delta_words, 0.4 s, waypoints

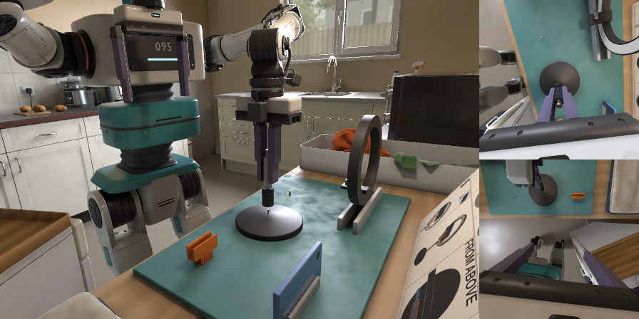R -179 40 658, 0 100 0, -70 0 -71, 128. L 52 216 592, 0 100 0, 77 0 -63, 17. Base. Camera 1161, -1 29 96, 100 4 0

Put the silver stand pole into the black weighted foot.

R right 0 L down 4 tipaway 0 close 17
